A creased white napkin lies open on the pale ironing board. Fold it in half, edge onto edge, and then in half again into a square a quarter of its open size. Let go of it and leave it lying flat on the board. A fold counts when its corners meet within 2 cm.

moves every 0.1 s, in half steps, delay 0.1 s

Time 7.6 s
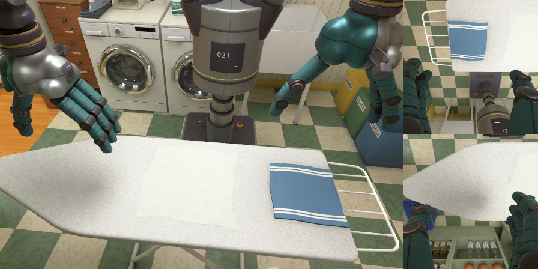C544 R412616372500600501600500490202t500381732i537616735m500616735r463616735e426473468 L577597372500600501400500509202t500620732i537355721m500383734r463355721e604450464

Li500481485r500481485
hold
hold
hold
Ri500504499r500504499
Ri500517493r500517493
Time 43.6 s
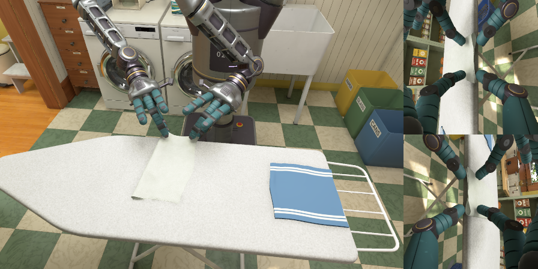C544 R468661418548544424496415447029t500470732i537664707m500527734r463663708e367565558 L497661416439545434505584553024t500528732i537336706m500476735r463336706e477539484

Rt500504500m500496500 L503490506t500495500m500505500
R503496503t500504500m500496500 L502496504t500495500m500505500
R502502504t500504500m500496500 L502502504t500495500m500505500
R502504504t500504500m500496500 L503504503t500495500m500505500
R503502503t500504500m500496500 L503504503t500495500m500505500
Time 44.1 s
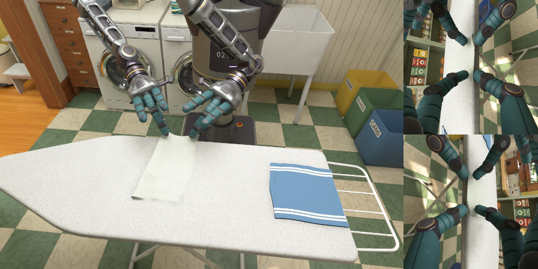C544 R468660419548544424496415448016t500476731i537664707m500521734r463663708e366564559 L497660416439545434505585553007t500520732i537336706m500484735r463336706e476539484

R501502501t500504500m500496500 L501502501t500495500m500505500
R501502501t500504500m500496500 L501502501t500495500m500505500
Rt500504500m500496500 Lt500495500m500506500
R503498503t500504500m500496500 L503500503t500495500m500506500
R503492500503500500500t500504500m500496500 L501494501t500498499m500503498
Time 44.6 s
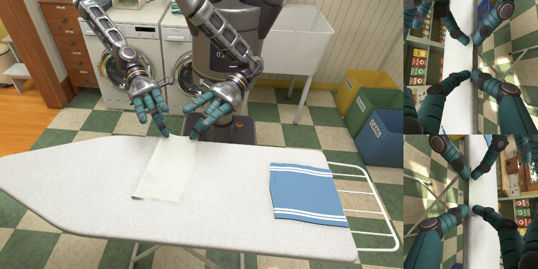C544 R468661419548544424495415448005t500482731i537664707m500515734r463663708e367565559 L497661416439544434504585553000t500516733i537336706m500488736r463336706e477540484

R501478496508500500500t500504500m500496500 L501478496507500498500t500487494i500505504m500520490r500504504
R501460490517500499500t500504500m500496500 L500460489515500498500t500476489i500510508m500535482r500508507
R501454482521500500500t500504500m500495500 L499452480521502498500t500470485i500510508m500545474r500510508e506414500
R500456473523500499500t500505500m500494500 L502456474524502498500i500510508r500510508e508414500
R500460465523498499500t500501499m500493499 L500460465523500499500t500473487i500510507m500541478r500510507e513416495
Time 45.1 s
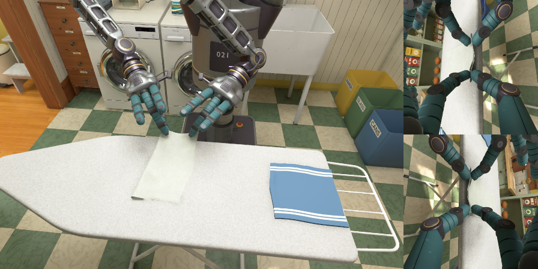C544 R467655417548552429494422438000t500483733i537664707m500512736r463663708e364548546 L496655414439552440506579562000t500515732i537346714m500488735r463345714e477529483

R500466465520498499500t500508497i500499501m500488495r500500499 L500466467518500498500t500472486i500511507m500542477r500511507e515430495
R500476476t500519491i500495504m500473486r500496503 L500478479511500497500i500511507m500543476r500511507
R501490493504500501500t500529486i500490509m500460477r500492507 L501490496504500498500t500471485i500511507m500544475r500511507
Rt500531484i500490508m500456474r500492507 Li500511506r500511506
R502496504t500531485i500490508r500492506 Li500511506r500511506
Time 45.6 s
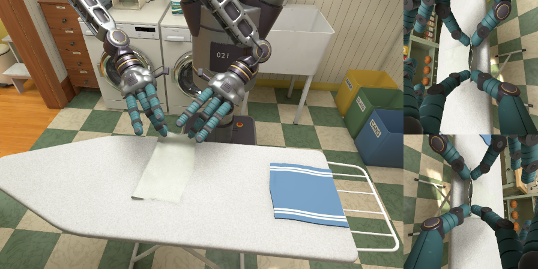C544 R467651411549559436493430429000t500484733i537657713m500511736r463653716e366528529 L496651409440560447507570571000t500515732i537363726m500488735r463362725e480515482

Ri500490508r500492506 Lt500475488i500511506m500538480r500511506
Ri500489507r500494504 L503496500t500480491i500511505m500530485r500511505
Ri500490507r500496503 Lt500485494i500510504m500523490r500511505
Ri500493505r500497502 Li500505502r500505502
Ri500492504r500497502 Li500499500r500501500
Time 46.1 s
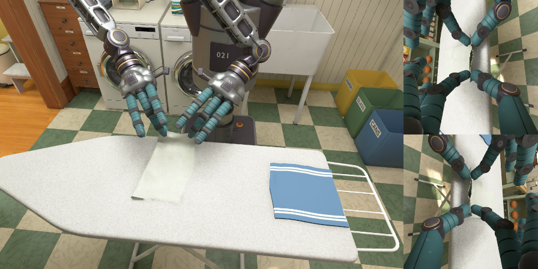C544 R467651411549559436494429430000t500484733i537642724m500511735r463644723e366527529 L496650409440559446506571570000t500515733i537379733m500488736r463379733e480515482

Ri500499501r500498501 Lr500498499
Ri500500499 Li500498499r500497499
Ri500499500r500498501 Li500499499
Ri500502499r500496502
Rr500495503
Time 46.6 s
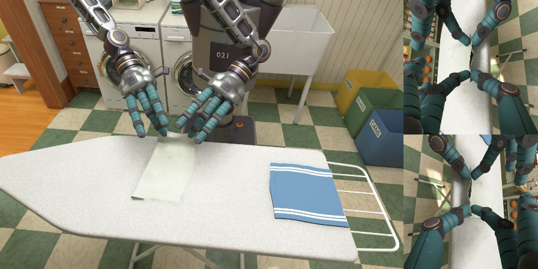C544 R467651411549559436493429430000t500484733i537632731m500511735r463640725e366528529 L496650409440559446506571570000t500515733i537377733m500488736r463376732e480515482

Rr500495502 Li500499500
Rr500496502
Rr500496502
Rr500495502
hold
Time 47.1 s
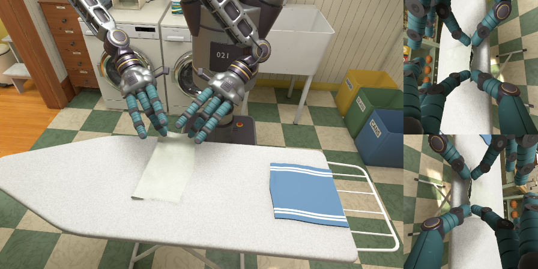C544 R467651411549559436493429430000t500484733i537639726m500511735r463633729e366528529 L496650409440559446506571570000t500515733i537376732m500488736r463376732e480515482

Rr500496502
Rr500495502
hold
hold
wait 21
R501480499504512498500 L499482483504512498500
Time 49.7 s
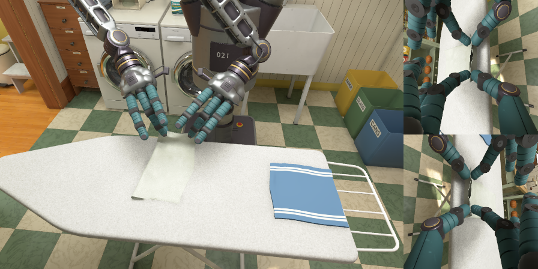C544 R467651411549559436493429430000t500484733i537639726m500511735r463624732e366528529 L496650409440559446506571570000t500515733i537376732m500488736r463376732e480515482

R501466493510526498500 L494466462510526498500e525480466
R501454482515534498500 L493454439517534496500t500483493m500526488r500499500e535470456
R499454466521530498500 L493456431522532496500t500481491m500530485e539466454
R486460444530520497500m500456475 L485456421528522493500t500478490m500534483e539460463
R484462426535510494500 L484458414531510490500t500475488m500537480e534462472
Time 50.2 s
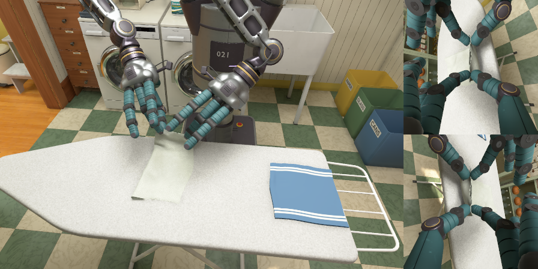C544 R466644408538564433477436426000t500485733i537640726m500511735r463624732e370513520 L493644400433565465522563574000t500515733i537376732m500488736r463375732e486510475

R481464414532502492500 L485466416529502489500t500473487m500541478e529474475
R484472423529500492500 L488476424526500489500t500470485m500545475e526492472
R487484426527498495500 L487488428522498491500e525512466
R490502425525500496500t500529485 L485504424519498491500e527528459
R488520421521502498500 L487524426517498494500e530548449
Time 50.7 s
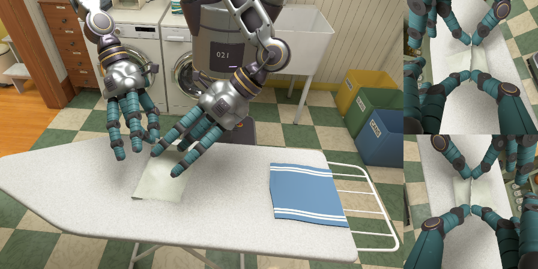C544 R461639390542576451470461413000t500485733i537640726m500511735r463624732e388489497 L489638380438577488531539587000t500515733i537376732m500489735r463375732e495505466

R490534425518500498500 L487536428515498495500e532560448
R487542437514500499500 L486542435510498498500e532566450
R488538445508500500500 L486540444503498500500
R491536457 L490536455
R491532462 L493530464494496503500
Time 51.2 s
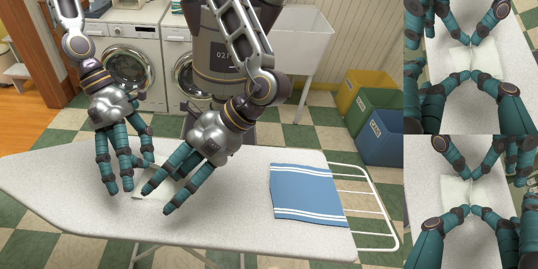C544 R458647372546581463469476408000t500485733i537640726m500511735r463624732e401492477 L486648362443582501533522592000t500515733i537376732m500489735r463375732e503519453

R494530468 L493528469
R494530471 L496530472
R498528479e513534471 L495526479
Re512516481 L500516492
hold
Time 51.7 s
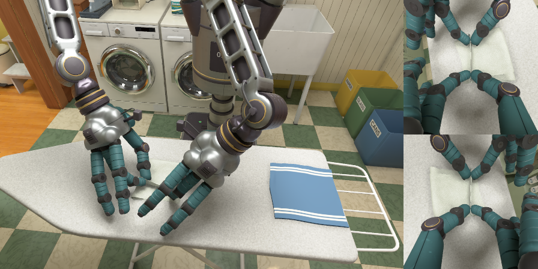C544 R456656363546581464469476408000t500485733i537640726m500511735r463624732e404501469 L484656354442582500532524592000t500514732i537376732m500489735r463375732e509527447

hold
R502500504 L500498503t500474487i500502501m500539479r500502501
Lt500476488m500537480
Lt500473487i500501500m500541478r500501500
Lt500471485i500499499m500544475
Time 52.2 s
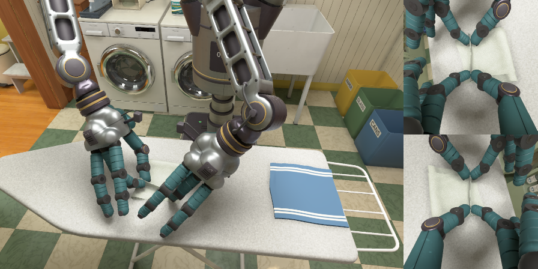C544 R456656363545581462469475408000t500485733i537640726m500511735r463624732e404501469 L484656354442581498532525592000t500515732i537377733m500489735r463377733e508527448

R501502501500502503500 Lr500499499
hold
hold
Lt500474487m500539479
R506500508 Lt500472486m500542477
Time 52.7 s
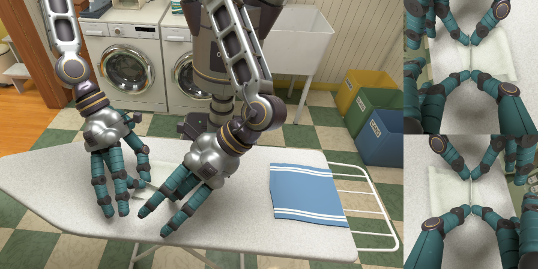C544 R455656363545581463468475408000t500486732i537640726m500513735r463624732e404501469 L484656353442581498531525592000t500514732i537376732m500489735r463376732e508527448

R497500503500502503500 L501496501m500542476
hold
R506494500
hold
hold
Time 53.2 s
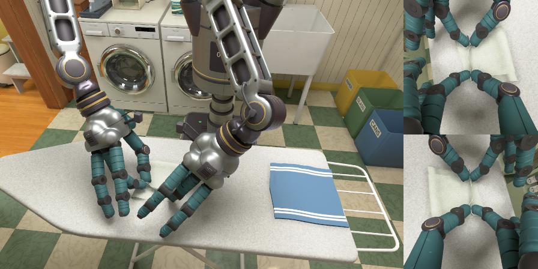C544 R456656363545581463468475408000t500486732i537640726m500513736r463624732e404502469 L483656353442581498532525592000t500514732i537376732m500489735r463376732e508527448

Lt500473486m500541477
Rt500525487m500458477r500499500 Lt500478490i500503502m500534483r500504501
Rt500526487m500457476 Lt500483493i500507503m500527488r500507503
R503494500501500501500t500528485m500455474 Lt500485494i500504502m500523490r500503501
Rt500527486i500503498m500455475r500501500 Li500499500r500499500
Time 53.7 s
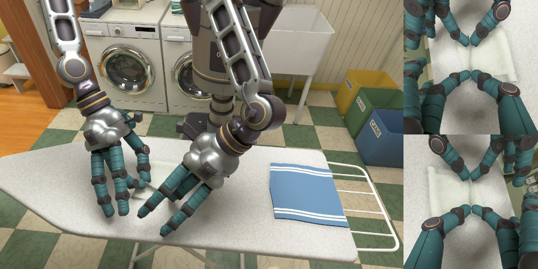C544 R456656363545581462468475409000t500487732i537640726m500513736r463623732e404502469 L483656353442581498531525592000t500515733i537379734m500488736r463380734e508527448

R503494506t500517491i500507495m500469483r500512495 L503494506t500493496i500487494m500513493r500487494
R502490510501502501500t500497497i500518487m500495494r500527485 L503488508500502500500t500507498i500469483m500496497r500473486
R505466507500504500500t500483500i500516488m500515499r500522487 L505466507t500516499i500472484m500484499r500461476
R503444506500502500500t500480501m500518500r500521486 L506442505t500518500i500479486m500481500r500473483
R498422514t500483502i500507495m500518502r500518487 L514420508i500482486r500483487
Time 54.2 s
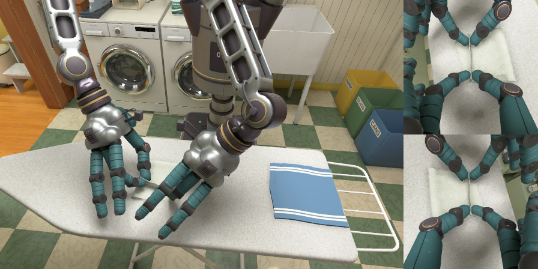C544 R457652363544581461467475409012t500478731i537652717m500519733r463647719e404496471 L484653354441581498532525591016t500524731i537351719m500479734r463346715e508522449

R491412527t500493501i500507495m500507501r500514489 L525412514t500505500m500494500e499454510
R479412549i500507494m500501500 L548414525m500499500r500497497e502452510
R470420568i500508493 L569420534r500496496e509452505
R463430582t500501500 L584430539e518452501
R460438588 L590436541e522458496
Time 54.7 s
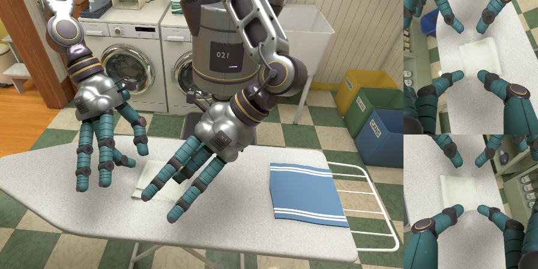C544 R452634372543581461466474409035t500467732i537660711m500530735r463664707e404481482 L492634358442581497532526591034t500532732i537336707m500470734r463339710e506510453

R459444592 L593444544r500495495e525464493
R461448587 L588448543e527466492
R476468559 L558466529e521486489
R491486524 L527486512e512502490
hold
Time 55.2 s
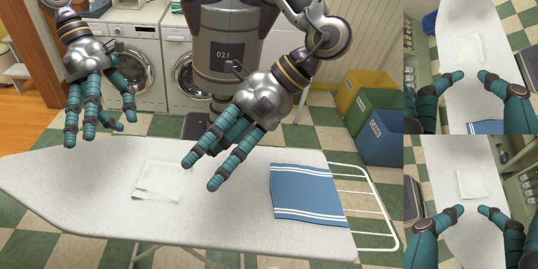C544 R443621392543581460466473410034t500468732i537664707m500530735r463664707e400468501 L512621368441581496531527591034t500532732i537336707m500470734r463339710e511498454

hold
hold
R514496488510496504500 L503494506
R523498469519492506500e552502423
R532502450526488510500e565512400
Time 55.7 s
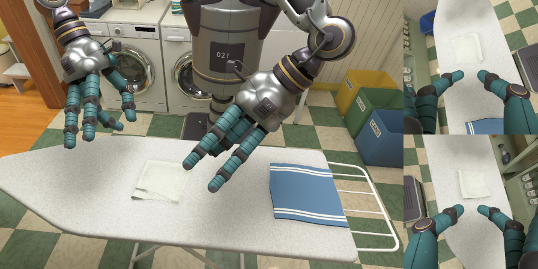C544 R443622392545582463468477408034t500468732i537664707m500530735r463664707e402468499 L512622368442581498532525591034t500532732i537336707m500470734r463339710e511499453

R529512448530488514500e569524392 L504500498
R530514446530486517500
R532520448530484517500 L503496503
R535530448529484519500
R535544448528484520500
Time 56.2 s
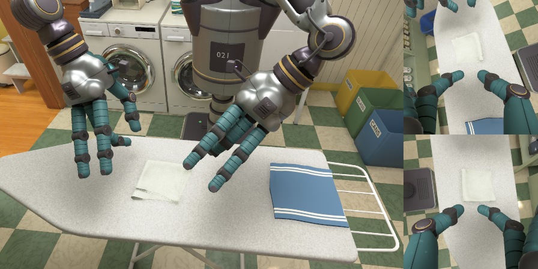C544 R449625380540591491480499402034t500468732i537664707m500530735r463664707e417474474 L513622368442581498532525591034t500532732i537336707m500470734r463339710e511498454

R532560453523484519500 L501496501
R527576462518486516500
R519588477510492512500
R511594491
R503578500496500504500
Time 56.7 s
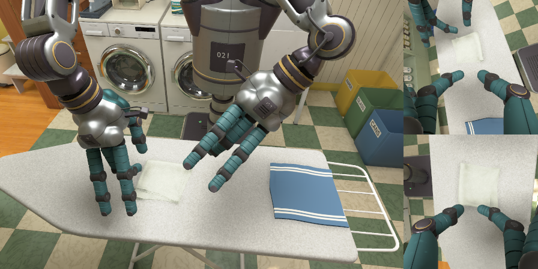C544 R455641370529594515491518402034t500468732i537664707m500530735r463664707e435496450 L512622368442581498532525591034t500532732i537336707m500470734r463339710e511498454

R499550504
R501522501
R503514503
R503514503 L503498503
R503514503
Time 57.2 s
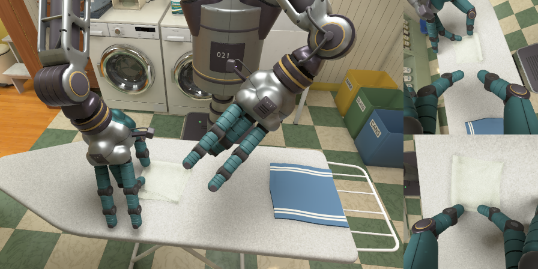C544 R455654369528595514491517402034t500468732i537664707m500530735r463664707e435503447 L512621368442581498532525591034t500532732i537336707m500470734r463339710e511498454

R501510499
R500506497
R498504493
R497502489
R497502489m500504502r500502498
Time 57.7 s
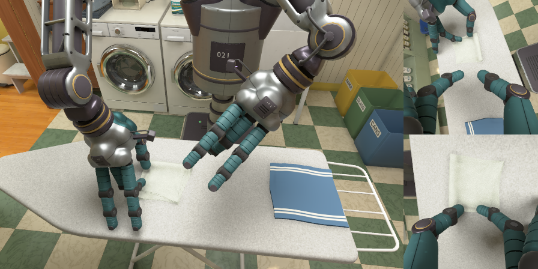C544 R455656369527595512491515402031t500468732i537664707m500527734r463663708e435504447 L513622368442581498532525591034t500532732i537336707m500470734r463339710e511498454

R497502489
R498482490m500506502r500503497
R498444493r500505495
R496412502500500497500r500502498
R485396513494500497500m500499500r500500501
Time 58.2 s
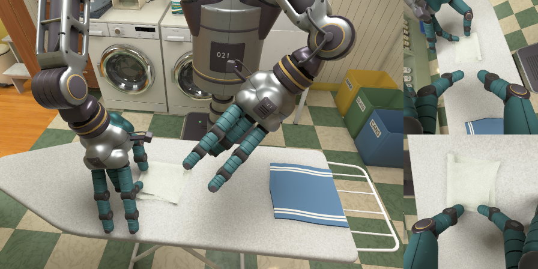C544 R454653366527595513491516402035t500468732i537664707m500531735r463665706e436504446 L512622368442581499532525591034t500532732i537336707m500470734r463339710e511498454

R469404525486500495500
R452414532478500491500m500498499 L502496504
R437428540473500488500
R427438544470500486500
R423446549467500486500
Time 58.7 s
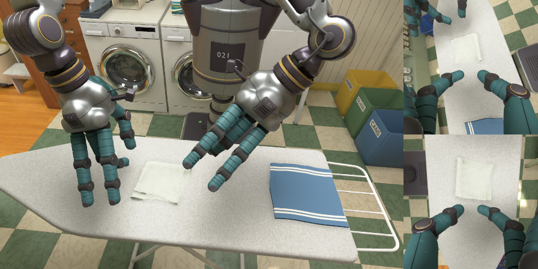C544 R446631371531595498491500400033t500468732i537664707m500530734r463664707e425482463 L512622368442581499532525591034t500532732i537336707m500470734r463339710e511498454

R421454550465498485500e414468603
R438466541471498487500e440482575
R467482521 L504496501
hold
R501500499
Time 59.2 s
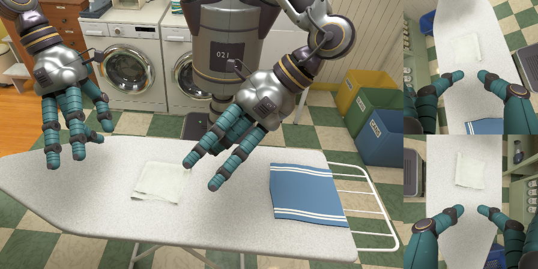C544 R430622379540588474492475403033t500468732i537664707m500530734r463663708e408472486 L513621368442581499532525591034t500532732i537336707m500470734r463339710e511498453

hold
R502496504 L502494504
hold
hold
hold
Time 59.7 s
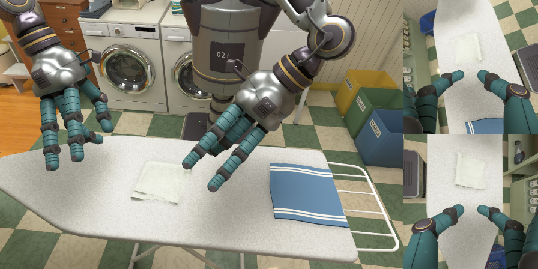C544 R430622379540588475491477403033t500468732i537664707m500530734r463663708e408472485 L512621368442581498532525591034t500532732i537336707m500470734r463339710e511498454

R501496501
hold
hold
hold
hold
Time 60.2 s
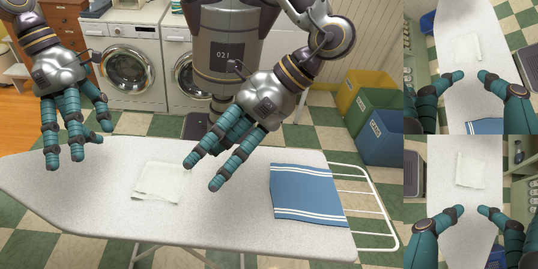C544 R430622379540588475492477403033t500468732i537664707m500530734r463663708e408472485 L513622368442581498532525591034t500532732i537336707m500470734r463339710e511498454

R503496503
hold
hold
hold
hold
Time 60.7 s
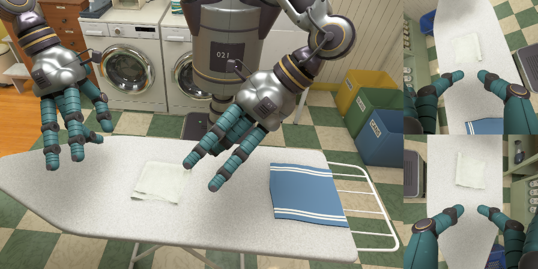C544 R430622379540588475491477403033t500468732i537664707m500530734r463663708e408472485 L512622368442581498532525591034t500532732i537336707m500470734r463339710e511498454

done
